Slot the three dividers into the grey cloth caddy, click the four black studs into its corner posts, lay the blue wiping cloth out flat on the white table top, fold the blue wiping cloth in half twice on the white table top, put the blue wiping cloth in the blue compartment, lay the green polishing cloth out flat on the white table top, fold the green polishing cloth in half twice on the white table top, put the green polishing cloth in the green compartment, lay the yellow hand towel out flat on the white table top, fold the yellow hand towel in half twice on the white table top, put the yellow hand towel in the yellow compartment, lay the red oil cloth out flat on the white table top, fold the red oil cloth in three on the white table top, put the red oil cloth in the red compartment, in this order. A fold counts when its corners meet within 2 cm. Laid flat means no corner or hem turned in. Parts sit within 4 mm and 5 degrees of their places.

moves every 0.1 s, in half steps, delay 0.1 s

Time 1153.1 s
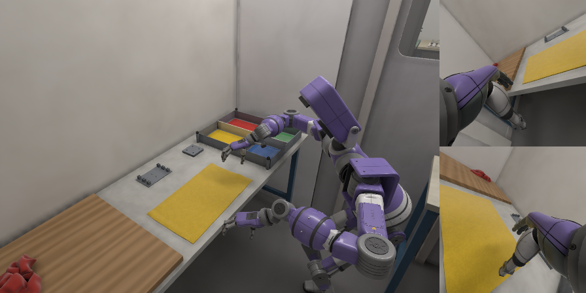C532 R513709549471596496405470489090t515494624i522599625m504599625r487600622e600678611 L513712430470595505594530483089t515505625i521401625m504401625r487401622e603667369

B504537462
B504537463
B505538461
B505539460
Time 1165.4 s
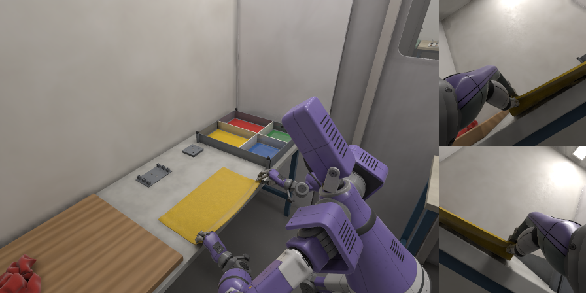C532 R547729535424551541456414524000t515538625i523552626m504552626r487547621e659695527 L476730440439551561536586464000t515462625i520448626m504448627r488453621e508688339

R462452531485500471500 L462446531477500479500
R462452531485500471500 L462448533476500477500e487460505
R464452531483500471500 L465452535476500477500
R464454531483500471500 L464458533476500477500
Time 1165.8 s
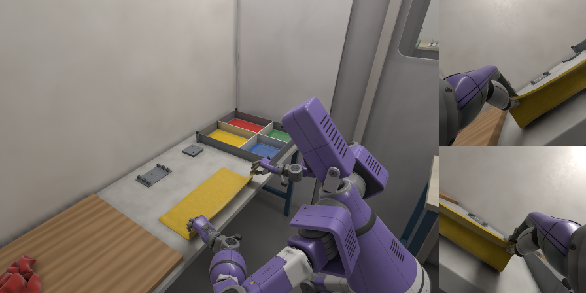C532 R539720541437570535438428533000t515538625i523552626m504551626r487547621e657687531 L468720447450570550549571450000t516462625i520448626m504448627r488453621e506680339

R461460529483500471500 L466464530476500477500
R461464527483500471500 L465466528476500477500
R461468527483500471500e443472521 L463468529476500477500
R461478527485500471500 L462478531476500477500
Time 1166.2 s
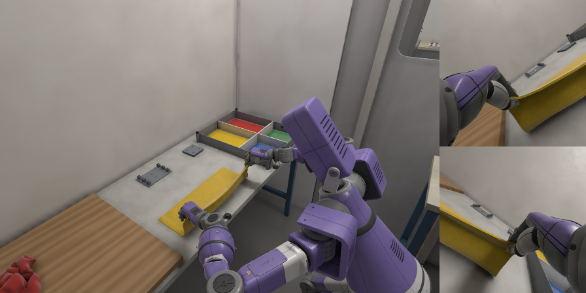C532 R531712547454585525425448541000t515538625i523552626m504551625r487547621e648683535 L460712453463585537560552439000t516462625i520448626m504448627r488453621e501673345

R461490529485500471500 L462488531476500477500e472458559
R458508532483500471500 L458506534476500477500
R453522535484500473500 L455522539476500477500
R453534535486500474500 L455534539479500478500
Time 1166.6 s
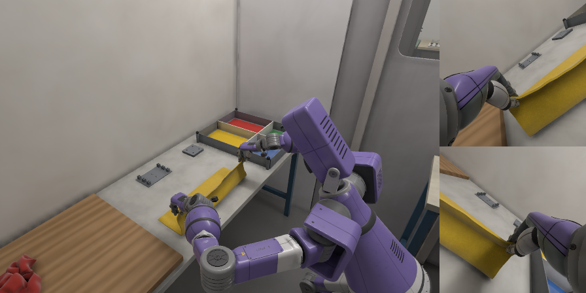C532 R523711554474596514416471546000t515538625i523551626m504551625r487547621e633679538 L452712460479596521567529432000t515462625i520449626m504448627r488453621e496665358

R454540535489500478500 L457540536482498482500
R455540537490500482500e425498492 L457540536484498485500
R458538534493500485500 L460536533487500489500
R465532528495500487500 L467530528490500492500
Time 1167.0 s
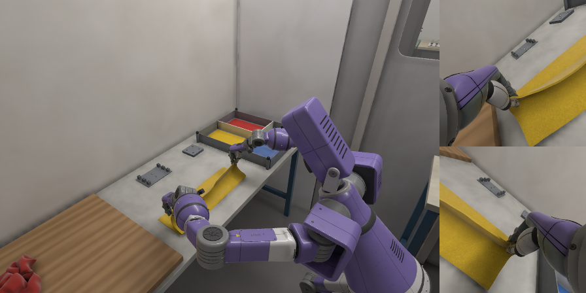C532 R513720561490599505412489547000t515538625i523551626m504551625r487547621e616679538 L443720468493599507570511429000t515463625i520449626m504448627r488453621e492664376

R478524519496500491500 L478524519494500493500
R490512510 L488510509
L497502503
hold
